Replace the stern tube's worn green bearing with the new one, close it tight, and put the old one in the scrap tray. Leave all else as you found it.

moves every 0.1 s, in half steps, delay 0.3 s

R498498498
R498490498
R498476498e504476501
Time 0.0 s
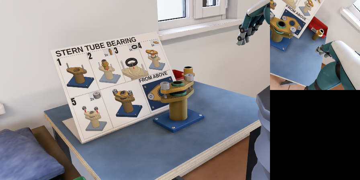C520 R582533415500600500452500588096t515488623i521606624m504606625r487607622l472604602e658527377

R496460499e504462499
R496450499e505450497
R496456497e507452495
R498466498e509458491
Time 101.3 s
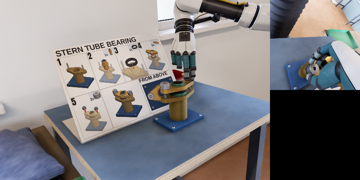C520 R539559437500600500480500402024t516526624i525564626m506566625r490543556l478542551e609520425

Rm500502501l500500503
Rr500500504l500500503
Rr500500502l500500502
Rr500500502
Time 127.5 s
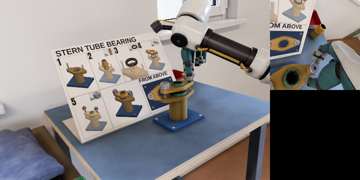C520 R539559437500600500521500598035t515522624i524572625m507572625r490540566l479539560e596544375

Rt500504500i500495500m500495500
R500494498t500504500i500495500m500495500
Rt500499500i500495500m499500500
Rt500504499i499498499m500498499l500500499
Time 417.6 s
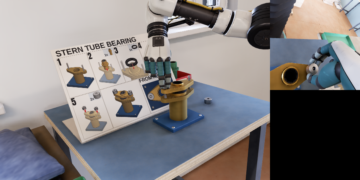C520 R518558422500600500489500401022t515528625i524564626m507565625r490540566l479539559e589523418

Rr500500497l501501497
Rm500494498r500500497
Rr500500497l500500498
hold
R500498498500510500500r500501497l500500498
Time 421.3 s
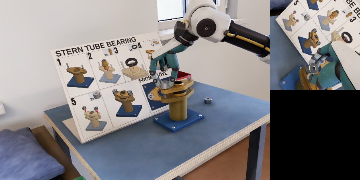C520 R518559422499600499417500556020t514529624i524563626m506564625r490543555l478542551e611541393

R500498498500540500500t503512497i498492497m499495498
R500498498500540498500
R500498498500542498500
R500498498500542500500
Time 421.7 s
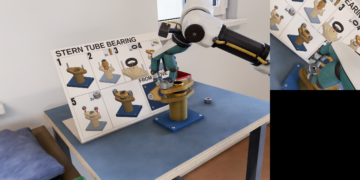C520 R518559422499600500437500578019t514529624i524563626m507564625r490543555l478542551e603544382

R500498498502540500500
R500498498502538498500
R500498498500540498500
R500498498500540500500
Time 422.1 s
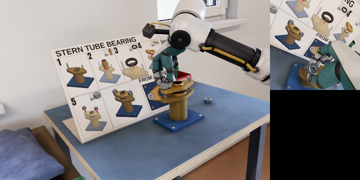C520 R518559422499600499463500593020t515529624i524563625m506563625r490543555l478542551e595545374

R500498498500540500500
R500498498500540500500
R500498498500540500500
R500498498500532500500
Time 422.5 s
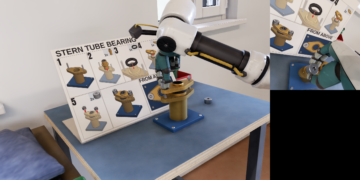C520 R518559422500600500491500600020t515528624i524563625m506563625r490543555l478542551e588543371

hold
hold
Rt502513497
hold
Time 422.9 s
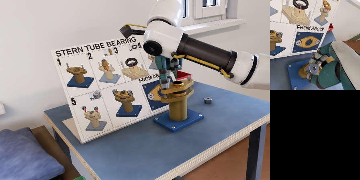C520 R518559422499600500518500598020t515528624i524563625m506563625r490543555l478542551e582542370

Rt501507498i499496499m500498499
Rt501500500i500500501m500499500
Rt500498500i500502500m500502500
Rt500496500i500504500m500504500
Rt500491500i500511499m500510500r500499502l500499501
Rm500509500r500498506l501497503
Rt501496500i500506500r500499504l500499504
R500496498r500497504l500499503
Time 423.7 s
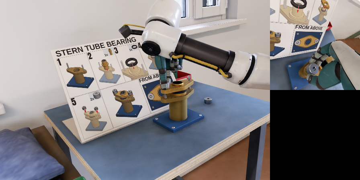C520 R518559422500600500519500598023t514526625i524565626m506565625r490543555l478542551e581542370

Rr500499505l501499505
Rl501499504
Rr500501503l501500503
hold
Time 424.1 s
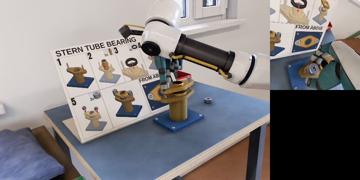C520 R518559422500600500519500598041t515519625i524575625m506574625r490540561l478540555e581542370

Rr500500501l500500501
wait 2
R500496498500484500500
R500496498500468500500
R502498498500460500500m501500500
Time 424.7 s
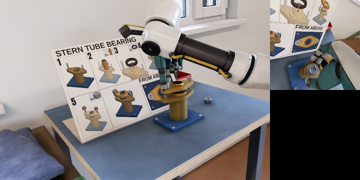C520 R518559422500600500519500598041t515519625i524575626m506574625r490540566l479539559e581542370

R502498498500460500500
R501496496502460500500
R501496496502460500500
R501498496500460500500
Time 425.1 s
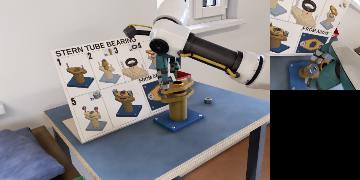C520 R517559423500600500501500600041t515519625i524575626m506574625r490540566l479539559e585543370

R500498498500460500500
R500498498500460500500
R500496498500460502500
R500496498500460502500
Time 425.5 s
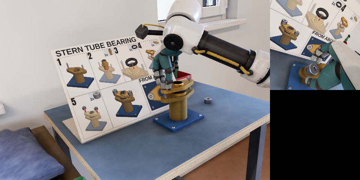C520 R518559422500600500469500595041t515519625i524575626m507574625r490540566l479539559e592544372

R502496498500460500500
R500496498500460500500
R500498498500460500500
R500498498500460500500
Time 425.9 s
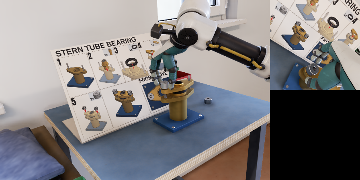C520 R518559422500600500443500582041t515519625i524575626m507574625r490540566l479539559e600545378

R500498498500460500500
R500496498500460502500
R500496498498460500500
R500496498498460500500
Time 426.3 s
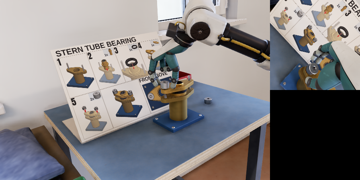C520 R518559422500600500421500562041t515519625i524575626m507574625r490540566l479539559e607543387

R498496500500460500500
R498498498500460502500
R498498498500460502500
R498498498500460500500
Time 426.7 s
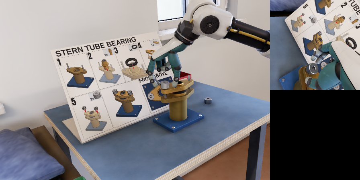C520 R518559423500600500407500536041t515519625i524575626m507574625r490540566l479539559e614538400

R500498498500460500500
R500498498498460500500
R498496500498460500500
R496496499500460500500
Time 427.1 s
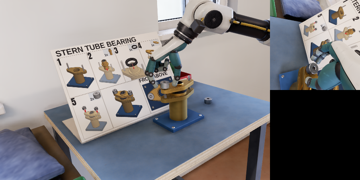C520 R518559423500600500401500511041t515519625i524575626m507574625r490540566l479539559e619530412

R498498498500460500500
R499498496500460502500
R498496498500460502500
R498496498500460500500
